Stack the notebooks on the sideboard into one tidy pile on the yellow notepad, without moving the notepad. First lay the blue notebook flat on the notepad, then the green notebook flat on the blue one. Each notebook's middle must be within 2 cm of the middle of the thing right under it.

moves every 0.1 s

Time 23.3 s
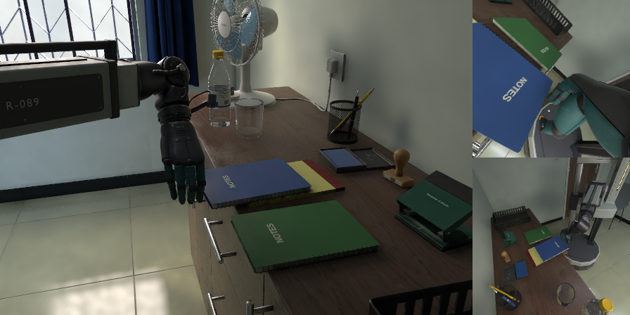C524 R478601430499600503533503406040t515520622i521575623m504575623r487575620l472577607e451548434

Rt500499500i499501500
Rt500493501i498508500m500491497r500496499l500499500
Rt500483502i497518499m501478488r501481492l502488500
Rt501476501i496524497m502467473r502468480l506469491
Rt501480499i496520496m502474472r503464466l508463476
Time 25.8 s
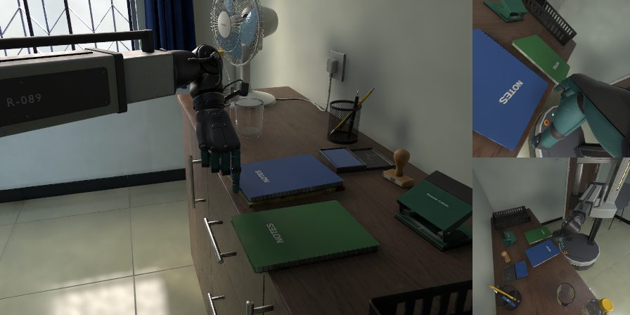C524 R494595435499600503532503405065t515490622i516603619m506536587r491531578l481532571e465543441

R498476500
hold
R501498500
hold
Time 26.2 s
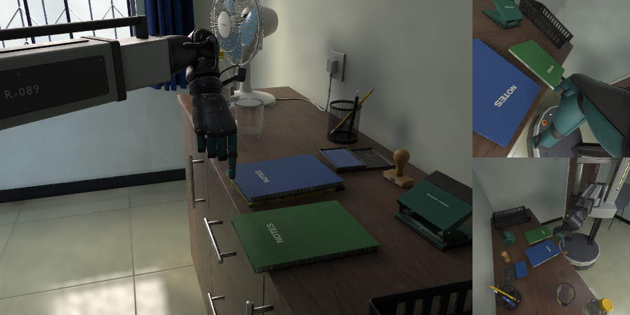C524 R493589435499600502532503405065t515490622i515603618m506536587r491531578l481532571e465538441

hold
hold
hold
R500500501
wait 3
Rt505503501i501502499m500501501
Rt533523502i503510496m499507514r499503505l501501501
Rt556552490i506524487m497547536r496523531l498505513
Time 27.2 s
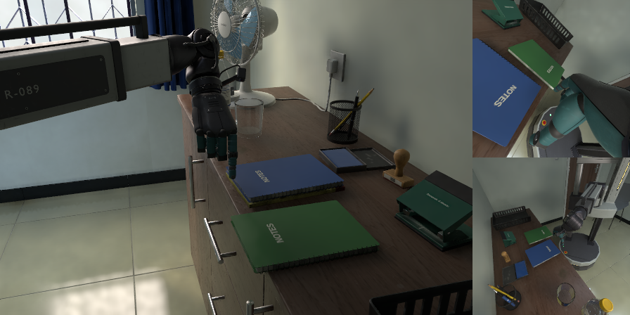C524 R493589435499600502532503405062t525495624i516606617m506538591r491532579l481532571e465538441

Rt553578470i508530479m498586527r493570538l487535531
Rt517587454i509525479m499596498r492596514l480571520
Rt485567461i506515485r495584485l481578496
Rt477537478i503506493
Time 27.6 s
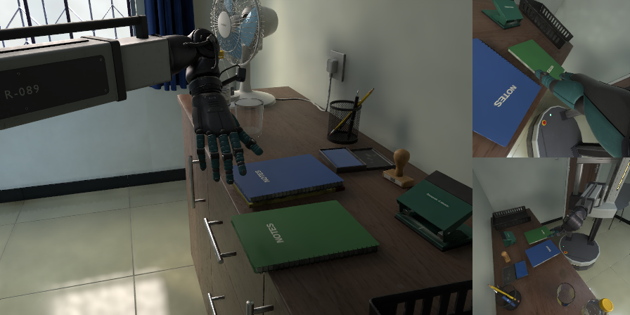C524 R493589435499600502532503405033t572589583i526638595m504636609r483624608l463597598e465538441

Rt488512493i500499500m501507495r500516487l497521486
Rt496502499i499487511m501495504r500501499l499505495
Rt502497502i498468518m501477512r501485511l501495504
Rt503496503i498461514m500460512r503466516l504480512
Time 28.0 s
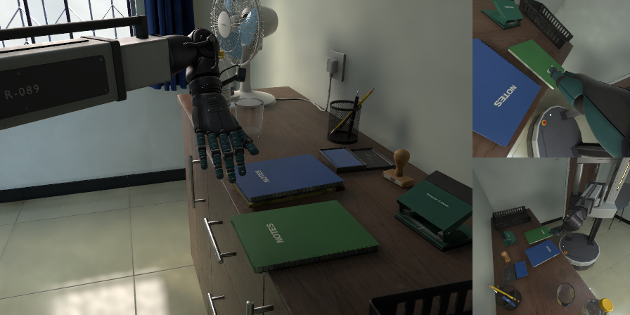C524 R493589435499600502532503405014t559601576i526626604m505635610r483635599l460617585e465538441

Rt506495503i498464506m500461507r503460513l506467512
Rt505497501r502467506l505469507
Ri499490499m500488499
Rt501499501i500496499m500494499r501490499l501492500
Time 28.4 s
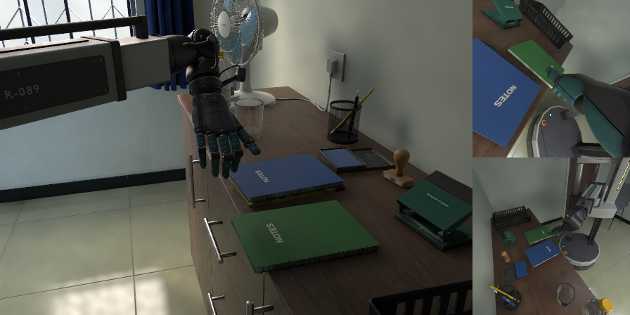C524 R493589435499600502532503405000t564597579i524591610m505596617r486592612l466582597e465538441

Rt500499501l501495499
R506500497500495500500i500499500r500497499l501496499
R516500491499487499500
R526500485499480498500
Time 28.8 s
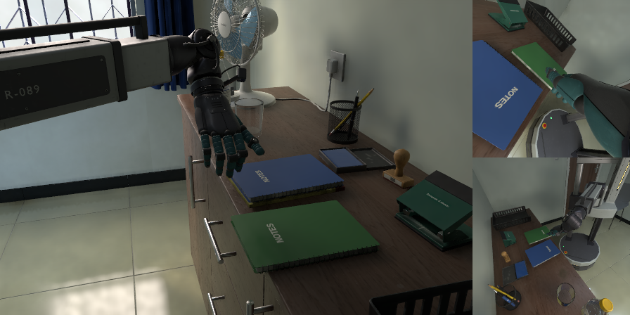C524 R496589433499600502540502408000t564596580i524589610m505593616r486588611l467577596e465538438

R532500482499475497500
R535501480499473497500
R535502479499472497500
R535502479498472496500
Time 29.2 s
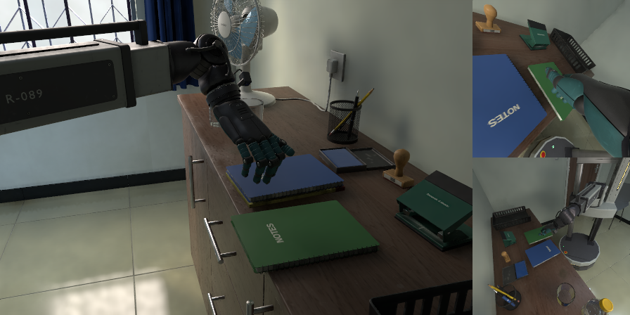C524 R510589425501600501570500429000t565596580i523589610m505593616r486587611l467577596e468539426

R535503479498472496500
R535505480499472496500
R535507479499472497500
R535508479499472497500
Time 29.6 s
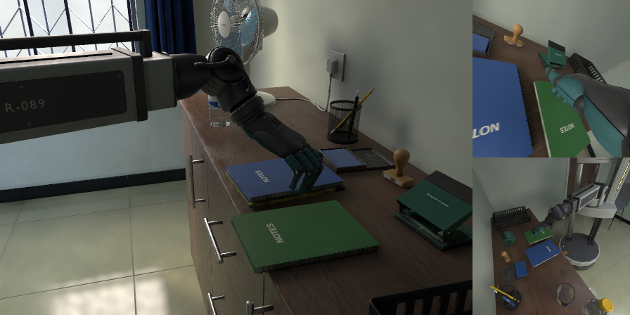C524 R524591416505600500593495462000t565596580i523589610m505593616r486587611l467577596e473541410

R536510479499472496500
R536511480499471496500
R535511479499471497500
R532510481499474497500
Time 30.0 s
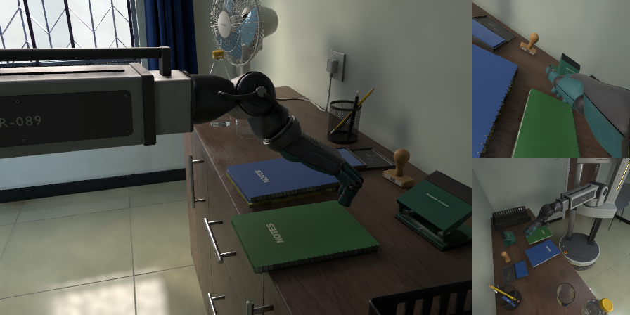C524 R538595408508600501600491502000t565596580i523589610m505593616r486587611l467577596e484546394

R527509484500479497500
R519506489500486497500
hold
R502501499500498499500
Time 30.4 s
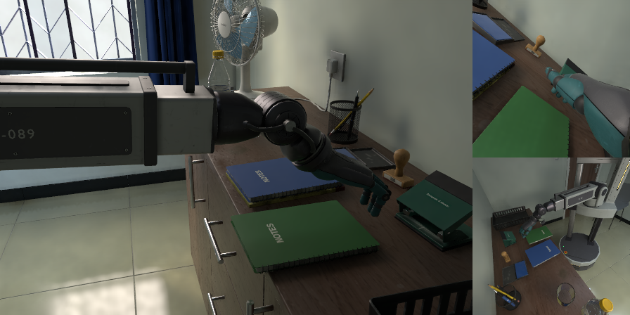C524 R546598402511599503597488523000t565596580i523589610m505593616r486587611l467577596e491548384

R500500501
hold
hold
hold
R501512502
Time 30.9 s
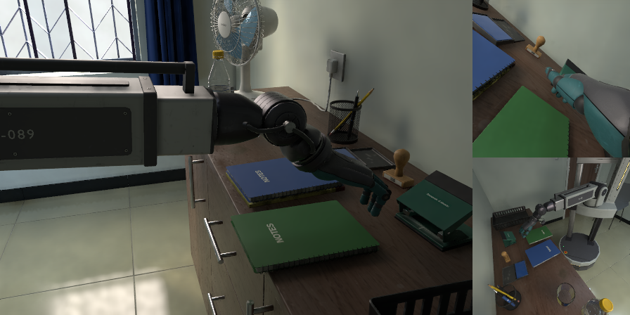C524 R546598402512599503596488524000t565596580i523589610m505593616r486587611l467577596e491549384

R501523502500499500500
R501522502
R500513501
R496506500
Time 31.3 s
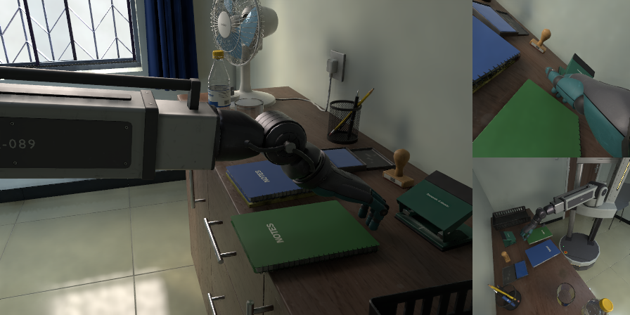C524 R547605403512599503596488525000t565596580i523589610m505593616r486587611l467577596e491555384

R491502498
R485502496
R482502495m500497500
R481501495
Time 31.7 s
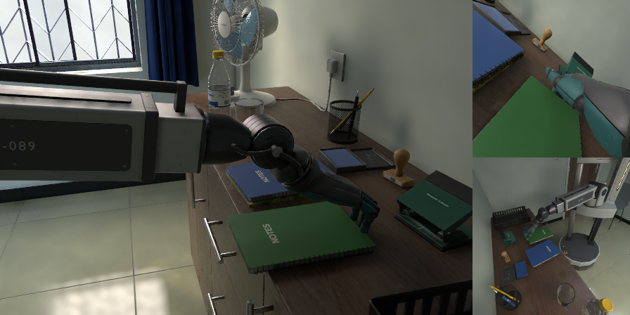C524 R541606401513599503596487525000t565596580i523589610m505595616r486588611l467577596e486555383

R483499496m500496500r501498500
R490488499499501501500m500496500
R497477503498503500500r501498499
R499478507495510499500m500501500
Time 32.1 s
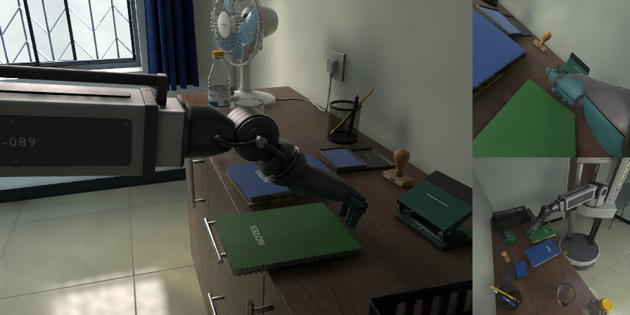C524 R537601400512599502596487523000t565596580i523589610m505591616r487587611l467577596e481551383

R497485509492517498500
R495491509491521495500r499501500
R492493509492522493500
R487492510492522491500
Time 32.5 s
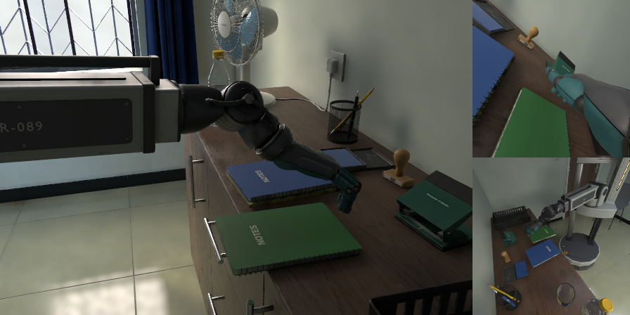C524 R535596403516598490599485502000t565596580i523589610m505593616r486586610l467577596e477548396

R483489512492521489500
R479487513492519487500
R477486513491518486500
R475487512490517485500
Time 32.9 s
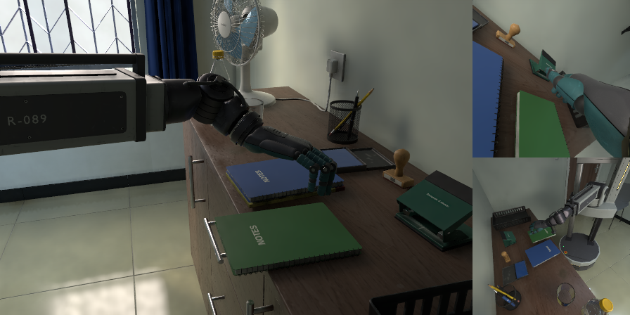C524 R527591407527592471590466474000t565596580i523589610m505593616r486587610l467577596e467550411

R474489511490515485500
R477493508492512487500
R483497506494509491500
R491500503496505495500
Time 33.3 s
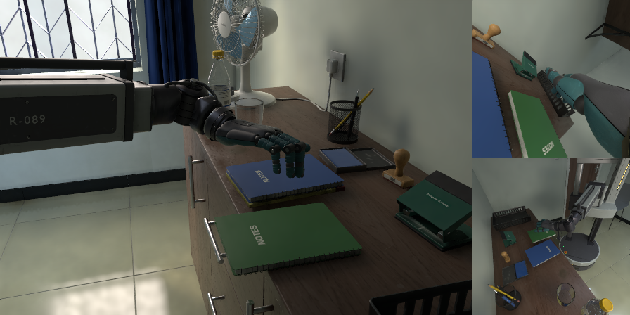C524 R518587410537582456576446464000t565596580i523589610m505593616r486587610l467577596e459555422

hold
hold
hold
Rt502498502i500501501
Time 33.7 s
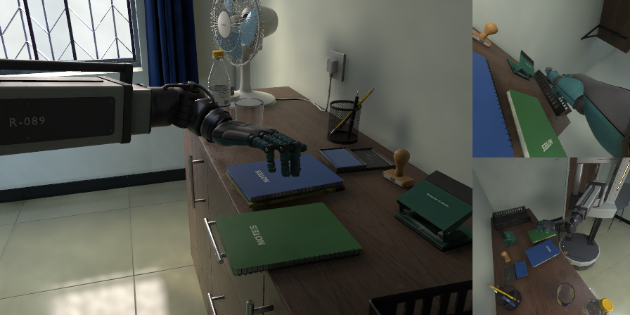C524 R517587410537581454575445464000t565596580i523589610m505593616r486587610l467577596e458556423

Rt511480513i499505506m500502502r500501502
Rt506450531i499510509m500503504r501506506l501503503
Rt480423540i498515506m499508506r501517507l502514505
Rt447416529i498509503m499507505r501516506l503522503
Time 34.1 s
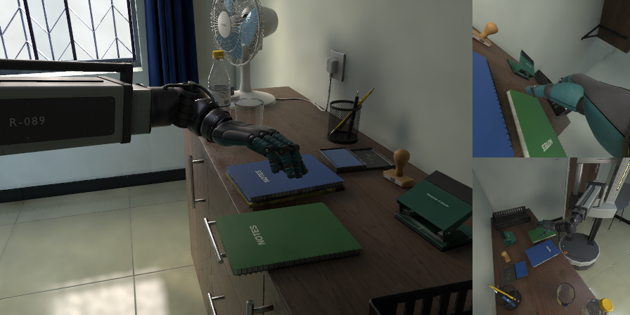C524 R517587410537581454575445464050t563536617i522602618m504599621r487599617l469586600e458556423

Rt446441513i499504501r501512502l503520499
Rt468470500m500505501r501501502
Rt486488497
Rr500500501
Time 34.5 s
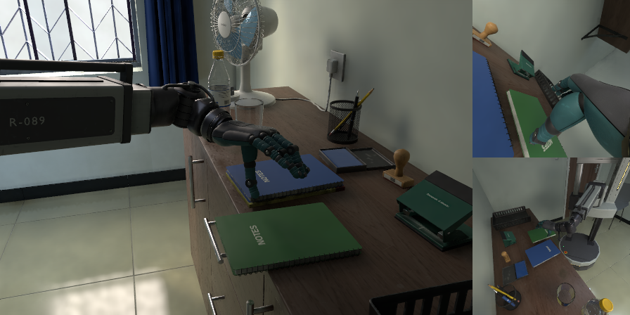C524 R517587410537581454575445464093t519493623i521604619m504604623r488604620l471601599e458556423

R492503502498501496500t496500498i500497501m500494500r500496500l501498501
R477507505494503490500t498506499i500494502m500490500r500493500l501496503
R467512508491503484500t499509500i500491503m500488500r500490499l501494504
R465517509491501481500t500510500i500490502m500489500r500490499l501494503
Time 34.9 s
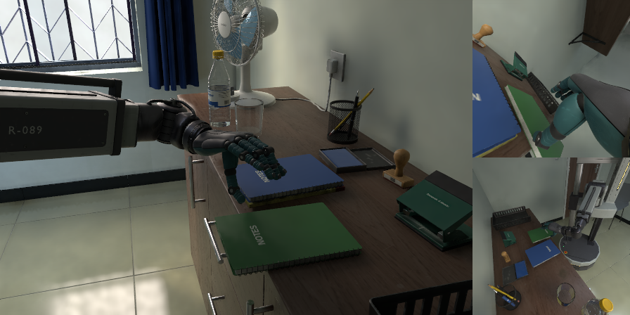C524 R508590412548569446564430467082t515498622i521596621m504594623r488595620l472596601e451564427

R467523508491498479500t500511500i500490502m500489500r500490500l500494503
R470527506491496479500t500511500i500490501m500489500r500490500l500493503
R473529502492494480500t500510500i500491501m500489500r500489500l500492503
R475528495493493480500t500508500i500490500m500490500r500489500l501491503
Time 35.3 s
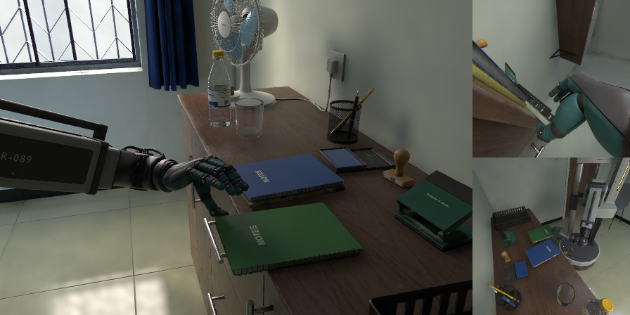C524 R496600413569545443542411481056t515511622i521584623m504580623r488582619l472587605e437586427

R482523485493492481500t500506500i500494500m500495500r500495500l501490503
R492516475493492483500t500506500i500495500m500497500r500495500l500496501
R502509469493493485500t500506500i500495500l500495501
R508505470494495486500t500504499i500494500m500496499
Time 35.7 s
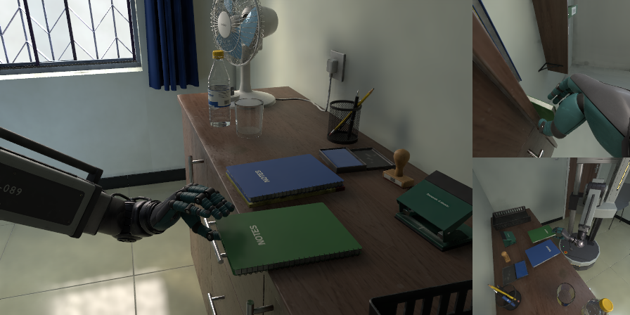C524 R494604403583520448520402494043t515518622i521576623m504576623r488576620l472579607e433603415

R512503473495496488500t500496500i500499500m500499500l500499500
R514502477495495489500t499498500i500499500l500499500
R514502478496495489500
R514503480496496489500t501514497i500492499m500497499
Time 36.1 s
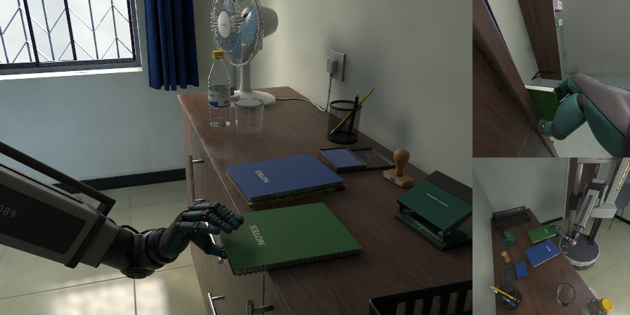C524 R499604393589503454504400501042t515517622i521574623m504575623r488576620l472578607e439611403

R514503482497496489500t500501500i500501500m500501500
R514503483497496490500t500501500i500501500m500501500
R511503487498497492500i500504500l500499500
hold
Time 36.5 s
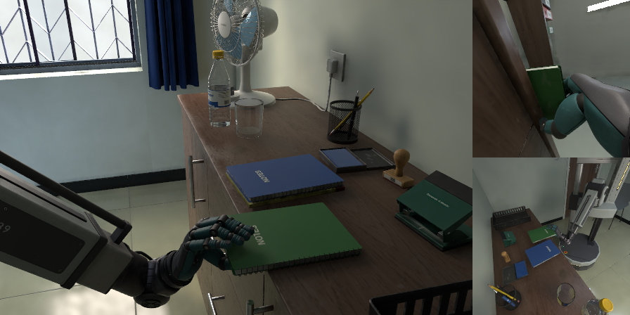C524 R504605387590490458491401505039t515520622i521574623m504575623r488576620l472577607e446618394

R502500500i500501500
Rl501499500
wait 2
Rt500501500m500499500r500498500l500493501
Rt500504500i500497500m500496500r500495500l499490501
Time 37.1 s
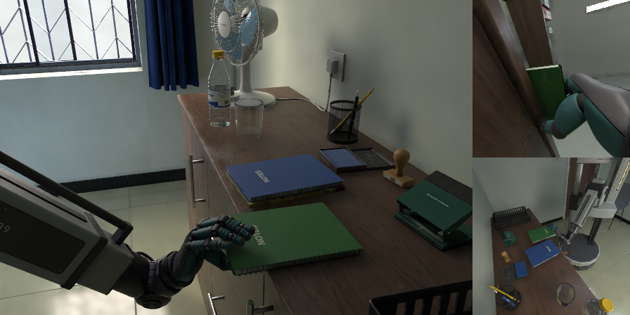C524 R504605387590490458491401504040t515520622i521575623m504575623r488575620l473575607e447619394

Rr500495500
Rt500499500i500496500m500496500r500495500l500497500
Rt500499500i500497500m500496500r500495500l500499500
Ri500497500m500496500r500495500l500496500
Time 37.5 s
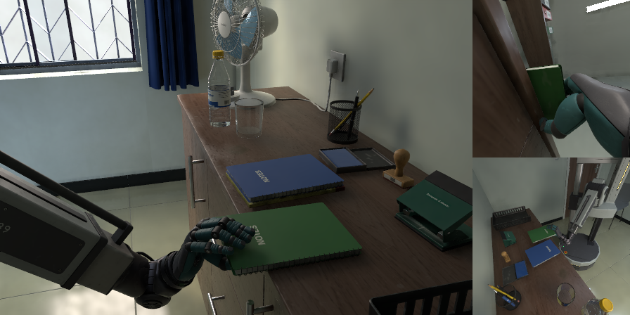C524 R504605387590490458491401504035t515520622i521571623m504570623r488569620l472567608e447619394

Ri500497500m500496500r500495500l500493500
Ri500497500m500496500r500495500l500492500
Ri500497500m500496500r500495500l500492499
Ri500497500m500496500r500495500l501498500
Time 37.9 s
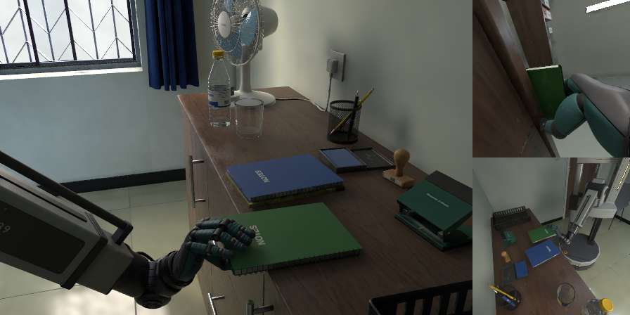C524 R504605387590490458491401505031t515520622i521567623m504565623r488562620l471560608e447619394

Ri500497500m500496500r500495500
Ri500497500m500496500r500495500
Ri500497500m500496500r500499500
Ri500497500m500496500r500500499
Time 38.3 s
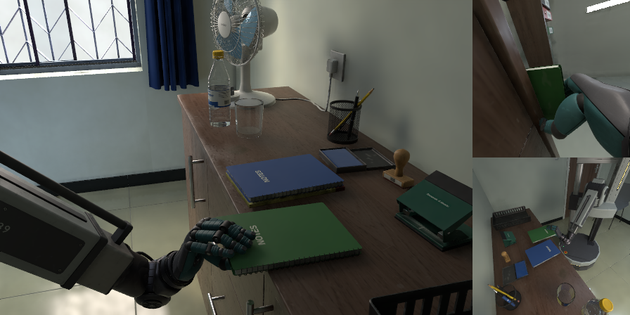C524 R504605387590490458491401505027t515520622i521564623m504560623r488560620l472561608e447618394

Ri500496499m500501500
Ri500496499m500501500
hold
Rt500504500i500504501m500499500l500498500
Rt501514498i500499500m500496499r500498500
Rt503527492i499491497m500493497r500497499l501497500
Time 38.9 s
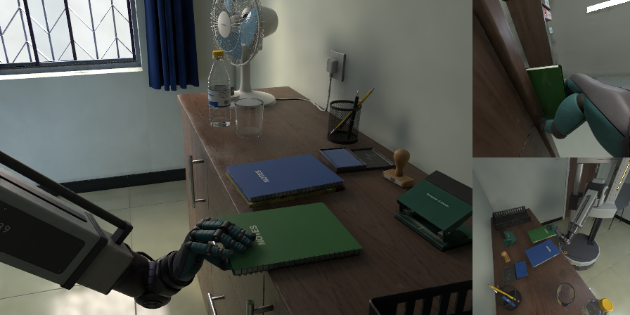C524 R504605387590490458491401505026t515520622i521562623m504561623r488561620l472561608e447619394

Rt505539484i499482494m501489495r500494498
Rt505541481i499482493m501489494r501494498
Rt505541481i499483494m501489495
hold
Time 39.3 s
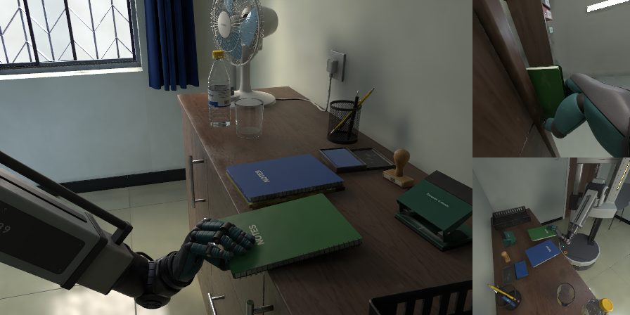C524 R504605386590491458492400504021t515522622i520559622m505558622r488557619l473558608e447619394

hold
Rm500491496r500497499
hold
hold
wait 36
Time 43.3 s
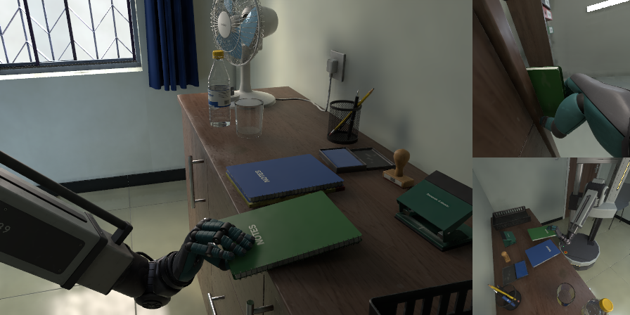C524 R504605387590490458491400504020t515523622i519559622m504558622r488557619l473558608e447619394

R500486503
R500473505
R498466507
R497467508t508552479i501495498r500499500
